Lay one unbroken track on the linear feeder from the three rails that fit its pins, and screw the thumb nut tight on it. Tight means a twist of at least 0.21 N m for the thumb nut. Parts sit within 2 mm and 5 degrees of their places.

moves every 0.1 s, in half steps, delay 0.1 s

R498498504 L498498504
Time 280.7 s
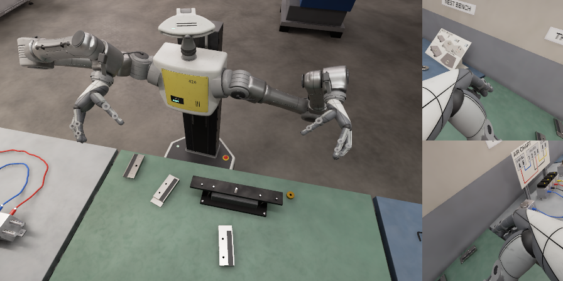C552 R420633363544553427411517458104t509490633i525612635m507613635r489613631e344620442 L590646362437559449440505580104t509510633i525388635m507387635r489387631e627695449

R498496504 L498496504
R498490502e500492498 L500490502e500492500
R500482502e500484498 L500480502e500482500
R500474502e500474498 L500472502e500474500
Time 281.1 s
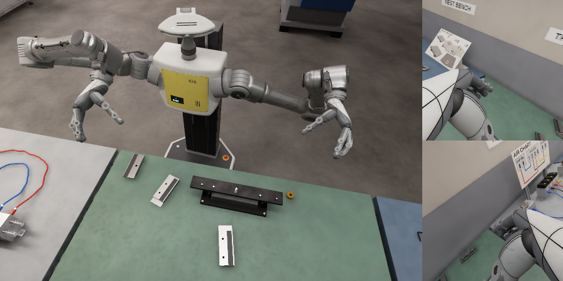C552 R420631363544553427411517458104t509490633i525612635m507613635r489613631e344618442 L590644362437559449440504580104t509510633i525388635m507387635r489387631e627693449

R500466504e500468498 L498466504e500468500
R498456504e500460498 L498456504e500460498
R498450504e500456498 L498450504e500452498
R498444504e502452500 L498442504e502446496
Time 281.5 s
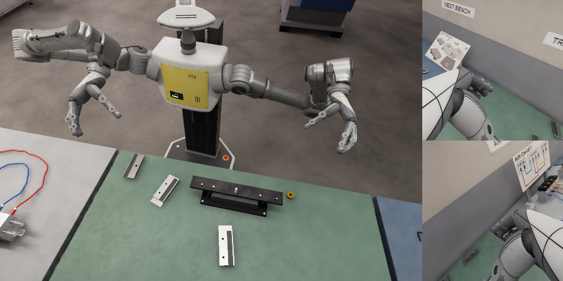C552 R420623363544553427411517458104t509490633i525612635m507613635r489613631e344610442 L590636362437559449440504580104t509510633i525388635m507387635r489387631e627685449

R498448504e502454500 L498446504e502448496
R498454502e500458498 L500452502e500454498
R498454502e500456498 L500452502e500454500
R500452502e500454498 L498452502e500454500
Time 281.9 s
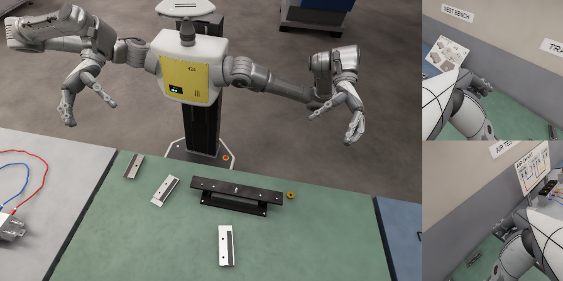C552 R420613363544553427411517458104t509490633i525612635m507613635r489613631e345601442 L590626362437559449440504580104t509510633i525388635m507387635r489387631e627675449

R500452504e500456500 L498452504e500454500
R498456504e500460498 L498456504e500458500
R498456504e500460500 L498454504e500456500
R498456504e500458498 L498454504e500456498
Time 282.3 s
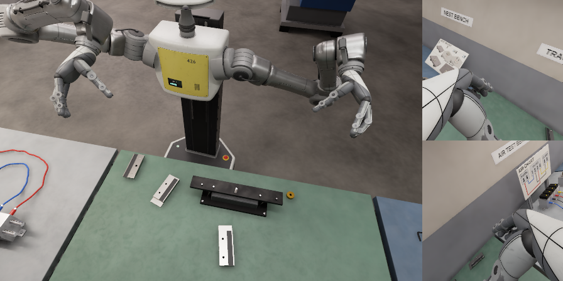C552 R420603363544553427411517458104t509490633i525612635m507613635r489613631e345592442 L590617362437559449440504580104t509510633i525388635m507387635r489387631e627666449

R498458504e500458498 L498456504e500458500
R498456504e500456498 L498454502e500456500
R498456504e500456498 L498454502e500456500
R498452504e500454498 L500452504e500454500
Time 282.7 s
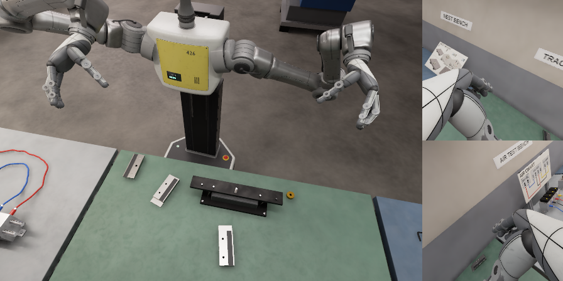C552 R420595363544553427411517458104t509490633i525612635m507613635r489613631e345583442 L590608362437559449440504580104t509510633i525388635m507387635r489387631e627656449

R498452504e500454498 L500450504e500454500
R500450504e502452498 L498448504e500452500
R500450502e502454498 L498450504e500452498
R498454502e500458498 L498454504e500456500
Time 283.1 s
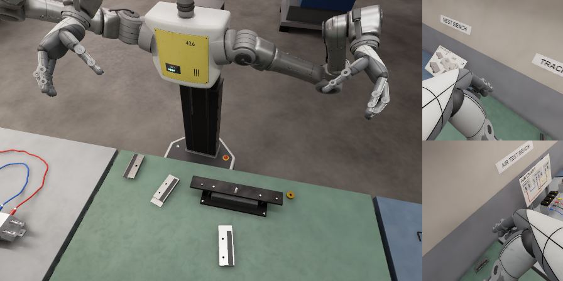C552 R420585363544553427411517458104t509490633i525612635m507613635r489613631e345573442 L590598362437559449440504580104t509510633i525388635m507387635r489387631e627647449

R498456504e500458498 L498454502e500456500
R498454504e500456500 L498454502e500454500
R498454504e500456500 L498454504e500456500
R498456504e500458498 L499454506e500458500
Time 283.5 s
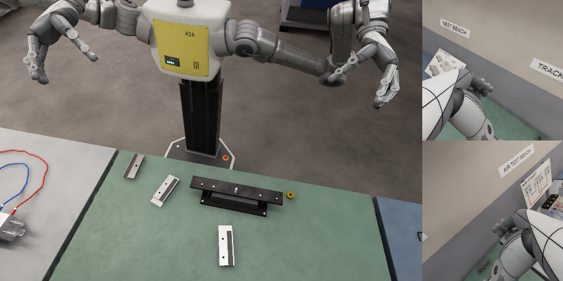C552 R420576363544553427411517458104t509490633i525612635m507613635r489613631e345564442 L590589362437559449440504580104t509510633i525388635m507387635r489387631e627638449

R498454504e500456498 L498452504e500456500
R498454504e500456498 L498454504e500454500
R498454504e500456498 L498452504e500454500
R498454504e500456498 L500452504e500454498
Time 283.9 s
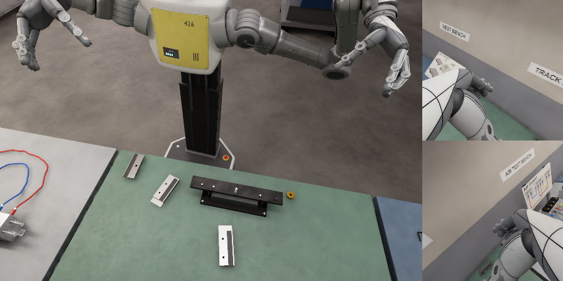C552 R420567363544553427411517458104t509490633i525612635m507613635r489613631e344555442 L590580362437559449440504580104t509510633i525388635m507387635r489387631e627629449

R500452504e502454498 L498450504e500454498
R500456504e500456498 L498456504e500456500
R498462504e500460498 L498462504e498462502
R498470504e498466498 L498470502e498470504
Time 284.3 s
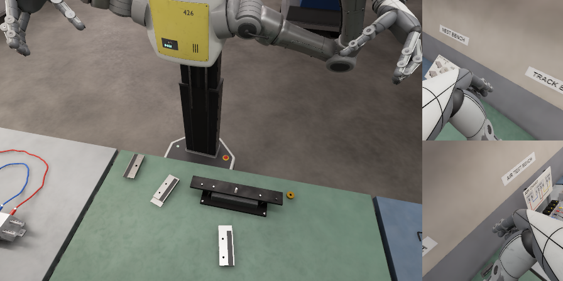C552 R420558363544553427411517458104t509490633i525612635m507613635r489613631e344545442 L590571362437559449440504580104t509510633i525388635m507387635r489387631e627620449

R498480504e498478498 L498478502e498480502
R498488504
L500494504
hold
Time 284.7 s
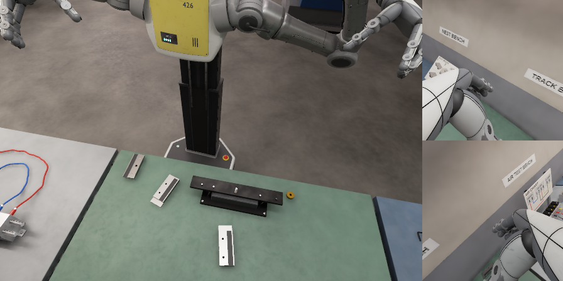C552 R420556363544553427411517458104t509490633i525612635m507613635r489613631e344542442 L590569362437559449440504580104t509510633i525388635m507387635r489387631e627617449

hold
R498498504
L496496504
L494498499
L491500491498502498500
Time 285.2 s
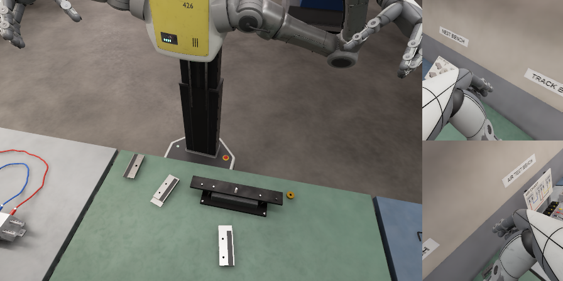C552 R420555363544553427411517458104t509490633i525612635m507613635r489613631e344543442 L590569362437559449440504580104t509510633i525388635m507387635r489387631e627617449

L487504483498504498500
L480508472498506498500
L475510466498506496500
L469512459498506496500e496496472
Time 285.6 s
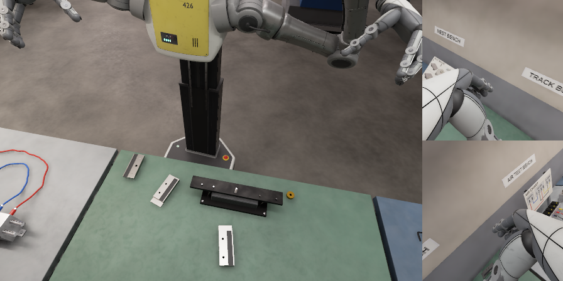C552 R420555363544553427411517458104t509490633i525612635m507613635r489613631e344543442 L586571356437560451443506582104t509510633i525388635m507387635r489387631e627616447

L464516453497508494500e495498467
L456522446497510492500e495496465
L451528442497510492500e497494468
L445532439495512490500e495494463
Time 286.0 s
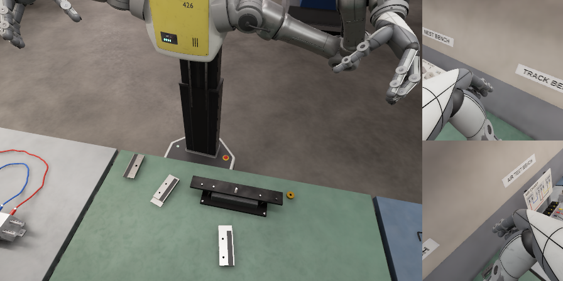C552 R420556363544553427411517458104t509490633i525612635m507613635r489613631e344542442 L578576344437563455449510585104t509510633i525388635m507387635r489387631e626615440

L439536437495514488500e493494459
L431542436493514485500e492492457
L425550439493516485500e491490459
L423558443491518483500e491490461
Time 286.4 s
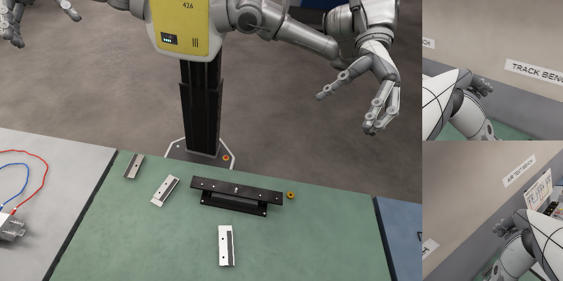C552 R420555363544553427411517458104t509490633i525612635m507613635r489613631e344542442 L565585331439568459460518590104t509510633i525388635m507387635r489387631e624613432

L420564445492520481500e491488461
L418570451490520479500e488488457
L418572455490522477500e486490455
L419572457486524477500e486488455
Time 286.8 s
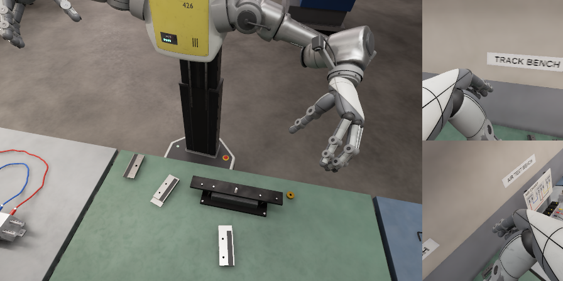C552 R420555363544553427411517458104t509490633i525612635m507613635r489613631e344542442 L549600320444575464477527593104t509510633i525388635m506387635r489387631e622610424

L423568457482524478500e484488454
L423566461480526478500e482494454
L425562465478528478500e478490450
L424560469476530476500e478488450
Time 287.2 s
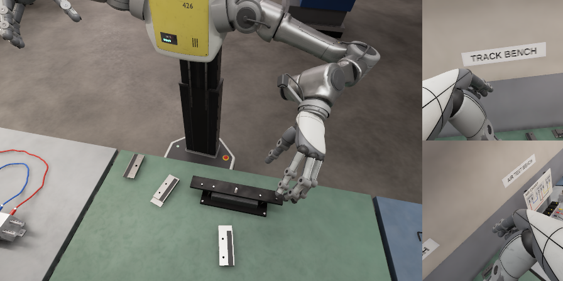C552 R420555363544553427411517458104t509490633i525612635m507613635r489613631e344542442 L533614311450579464500541591104t509510633i525388635m506387635r489387631e619607414

L426558474474532476500e476488450
L425554480472536476500e474486450
L425554486472538474500e470486447
L428554492472540472500e468486447
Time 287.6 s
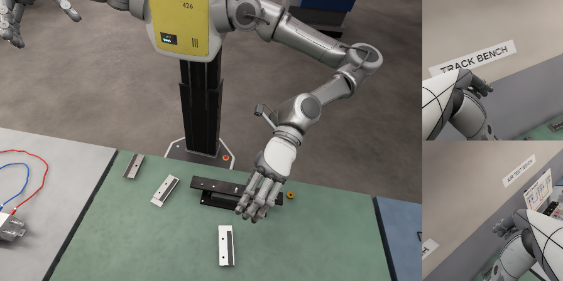C552 R420555363544553427411517458104t509490633i525612635m507613635r489613631e344542442 L519626305456581461530554578104t509510633i525388635m506387635r489387631e614603404

L434556500474544470500e468482449
L443560509477544468500e472472453
L454564516481544466500
L468572521485544465500
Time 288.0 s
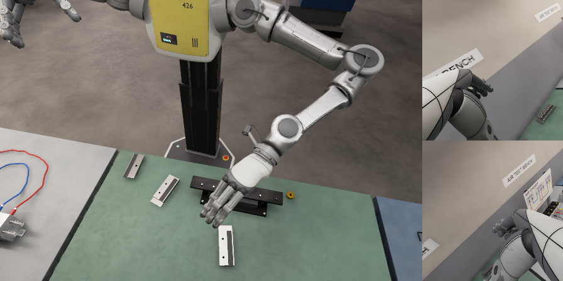C552 R420556363544553427411517458104t509490633i525612635m507613635r489613631e344542442 L507639306464584459563555555104t509510633i525388635m506387635r489387631e609599395

L480572526487544463500
L493572530491542463500
L508570529493538463500e475462468
L518566528495534465500e476468470
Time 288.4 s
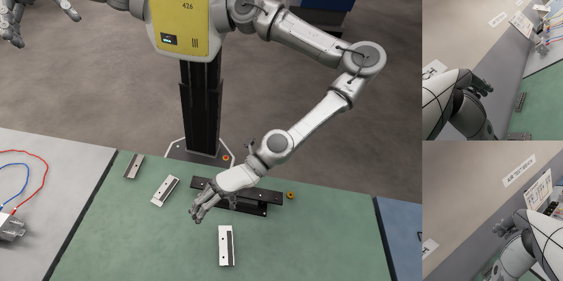C552 R420555363544553427411517458104t509490633i525612635m507613635r489613631e344542442 L506654311474588461588538529104t509510633i525388635m506387635r489387631e605592389

L528564526499532466500e478470474
L532554523501528468500e480472476
L535544519501524470500
L535538519502520474500
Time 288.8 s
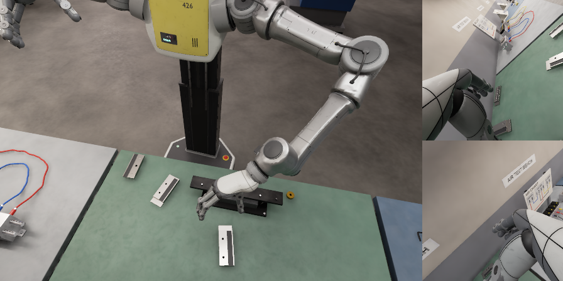C552 R420556363544553427411517458104t509490633i525612635m507613635r489613631e344542442 L513667315487592464598517510104t509510633i525388635m506387635r489387631e602587386

L531528515502516480500
L527522512503512484500
L519514510503508488500
L510506505501504492500
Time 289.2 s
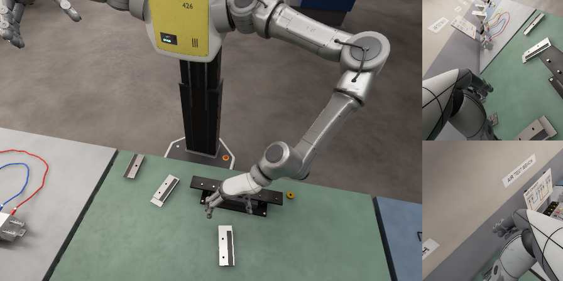C552 R420555363544553427411517458104t509490633i525612635m507613635r489613631e344542442 L519672318495594466600506500104t509510633i525388635m506387635r489387631e600584385

hold
L500498504
hold
hold
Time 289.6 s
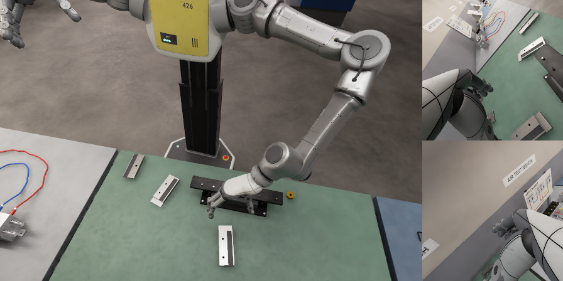C552 R420555363544553427411517458104t509490633i525612635m507613635r489613631e344542442 L519673318496594466600504500104t509510633i525388635m506387635r489387631e600583385

hold
L498498502
L498496502
L496496504
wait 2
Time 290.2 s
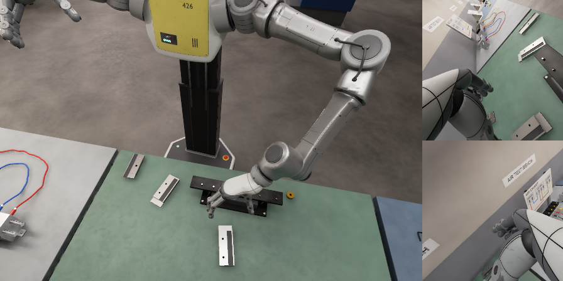C552 R420555363544553427411517458104t509490633i525612635m507613635r489613631e344542442 L519672318496594466600504500104t509510633i525388635m506387635r489387631e600583384

hold
L499528490502500500500t500497501i500503501m500503500r500504500
L496560476504500500500t501493501i500507501m500507500r500507500
L493582467t501491500i500510500m500510500r500509500
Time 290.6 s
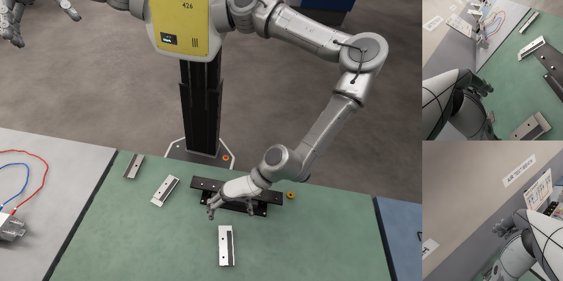C552 R420555363544553427411517458104t509490633i525612635m507613635r489613631e344542442 L519678316496594467600504500099t509506634i525392636m506391635r489391631e598588382

L495586463t502490500i500510499m500510500r500510500
L495586467502500498500t502491499i500509499m500510500r500510500
L496578472506500499500t501495500i500505500m500505500r500505500
L496562480508500499500t501496500i500505500m500505500r500505500
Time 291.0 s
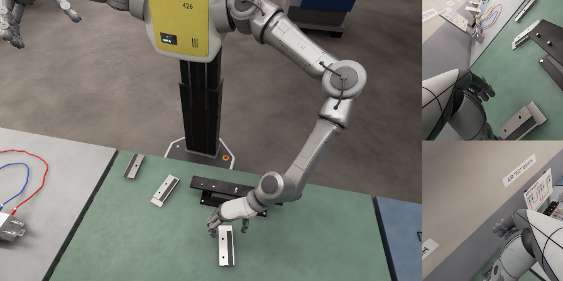C552 R420555363544553427411517458104t509490633i525612635m507613635r489613631e344542442 L518696308496596471600504500075t511495634i525404635m506403635r489403631e590603378

L495546486508500499500t500496500m500501500r500505500
L497524494t501485500i500508500m500504500r500504500
Lt500498500i500501500
L500498502
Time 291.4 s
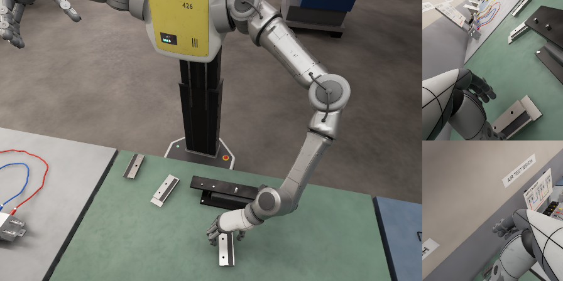C552 R420555363544553427411517458104t509490633i525612635m507613635r489613631e344542442 L518703306496597475600504500060t513485634i525410635m506407635r489407631e586608376

hold
hold
hold
L493518491514500497500
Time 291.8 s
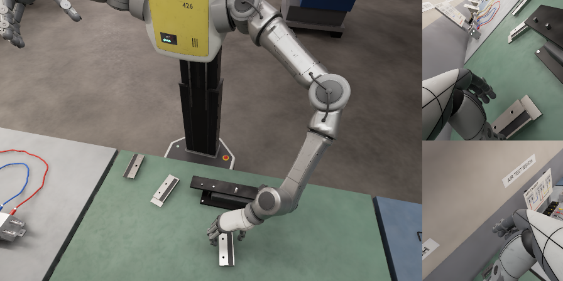C552 R420555363544553427411517458104t509490633i525612635m507613635r489613631e344542442 L518703306497597474600504500066t512490634i525408635m506408635r489407631e586608376

L488538481531500495500
L484548477537500495500
L486546479533500495500
L491538491520500496500
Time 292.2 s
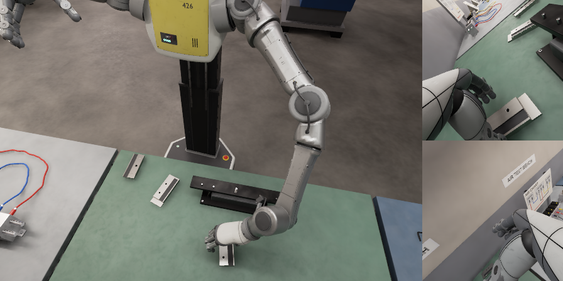C552 R420556362544553427411517458104t509490633i525612635m507613635r489613631e344542442 L515712302499600497600501500067t512490634i525408635m506408635r489407631e567617369

L496528500t500498500i500502500m500502500r500502500
L501518506500500498500t500499500i500506500m500505500r500505500
L501510506t500499500i500509500m500508500r500508500
Li500510500m500510500r500510500
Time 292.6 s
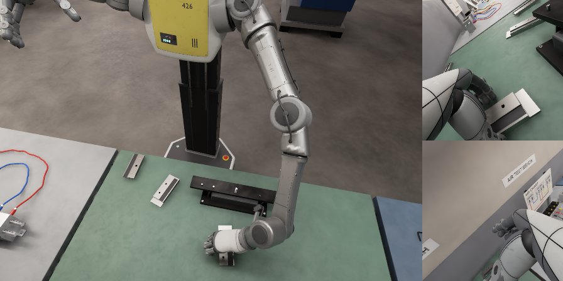C552 R420555363544553427411517458104t509490633i525612635m507613635r489613631e344542442 L515717302500600500600500500061t512491634i525414635m506413635r489412631e561622369

L498500502i500510500m500511500r500511500
Lt500496500i500501500m500499500r500505500
Lt501481499i499505499m500500499r500501500
Lt503466494i499513497m500503498
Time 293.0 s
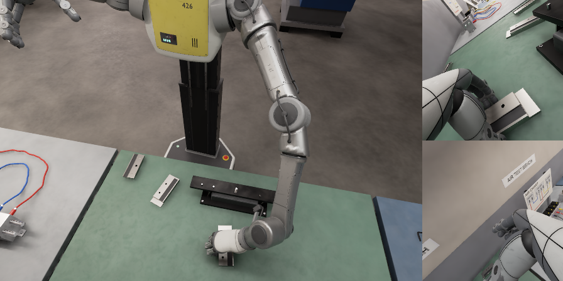C552 R420555363544553427411517458104t509490633i525612635m507613635r489613631e344542442 L515717302500600500600500500050t513486634i525421635m506418635r489421631e561622369

Lt504458488i498520494m500510497
Lt503463489r500508498
Lt504459487i498527492m500515497
L500494504t504460487
L502466504t504459487
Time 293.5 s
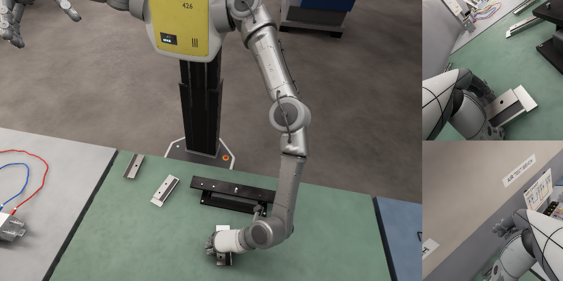C552 R420555363544553427411517458104t509490633i525612635m507613635r489613631e344542442 L515717302500600500600500500044t513481634i524421635m507421635r489420631e561622369

L502438502t504458486i498526493
L500442502t504459486i498524493m499512496
L500470504t503461488i498523494m499511497
L499492506t503463489i498522494r500506499
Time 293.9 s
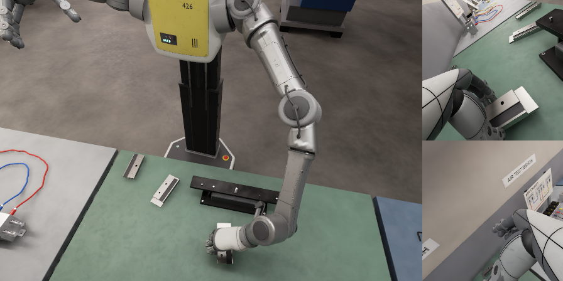C552 R420555363544553427411517458104t509490633i525612635m507613635r489613631e344542442 L515709302500600500600500500044t513482634i525422635m506421635r489421631e567614368

Lt503464490i498521494m500510497
L500492504500498500500t502466491i499520495
L501468506492486501500t502467492m500509498
L507438513480472504500t502468492i499519495
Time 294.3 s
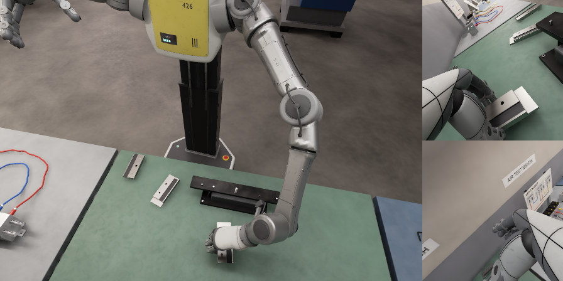C552 R420556362544553427411517458104t509490633i525612635m507613635r489613631e344542442 L515708302500600500600500501044t513482634i525422635m507421635r489421631e570612369

L514418523469464509500t502468492r500505499
L523412534463460511500t502468492i498518495
L534412547463454515500t502468492
L545414558466450517500t502467491i498519495
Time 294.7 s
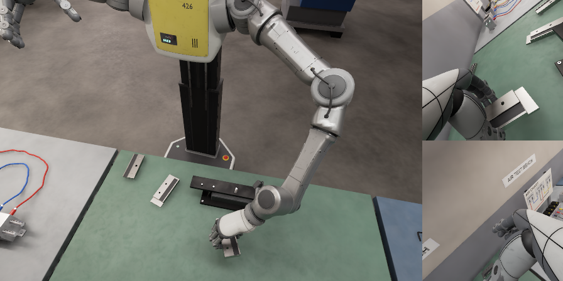C552 R420555363544553427411517458104t509490633i525612635m507613635r489613631e344542442 L518692306498597477596508527044t513482634i525422635m507422635r489421631e594598380

L558424567481448516500t502466491
L566436572495448514500t502466490
L572456578503448514500t502465490i498520494m500510497
L575474583505448512500t502465490
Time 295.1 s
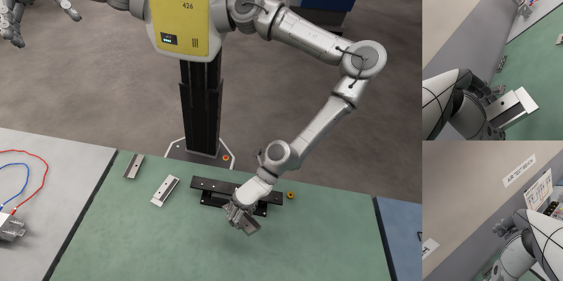C552 R420555363544553427411517458104t509490633i525612635m507613635r489613631e344542442 L531678319499594466579522558044t513482634i525422635m507422635r489421631e612589398

L577496581513448511500t502465490r500506499
L574514577523448510500t502464490
L563534564531452511500t502464490i499521494
L550548550533458509500t502464490
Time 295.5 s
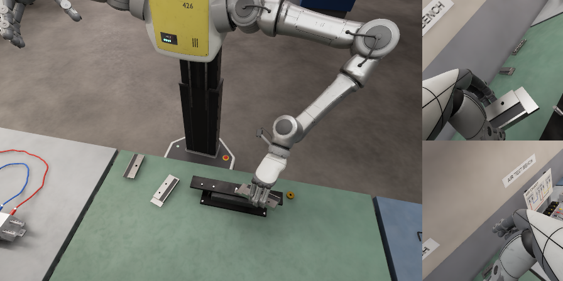C552 R420555363544553427411517458104t509490633i525612635m507613635r489613631e344542442 L546678335502597477550519585044t513482634i524423635m507422635r489422631e618584409

L533556533530464507500t502464490
L520556520526468504500t502464490i498520494m499510497e490516479
L509546511518474502500t502464490e486522475
L504532504510482501500t502464490e488520477
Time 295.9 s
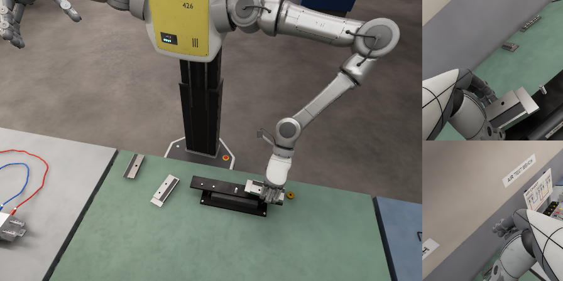C552 R420556363544553427411517458104t509490633i525612635m507613635r489613631e344543442 L553690341500600497526503596044t513482634i525423635m507422635r489421631e617587406

L499516506504490500500t502465490
Lt502464490
Lt502464490
L498496502t502464490
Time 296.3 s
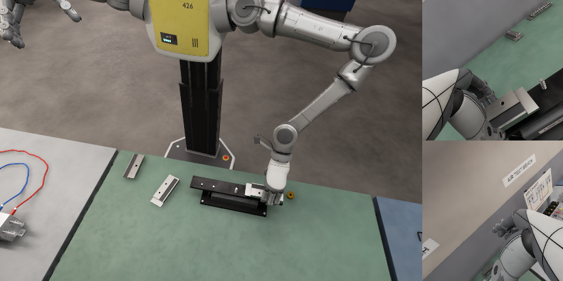C552 R420555363544553427411517458104t509490633i525612635m507613635r489613631e344542442 L553694342500600500520500598044t513482634i525423635m506422635r489421631e616588405

L500496502t502464490
L506496503t502464490
L512496503t502464490
L510500503t502464490
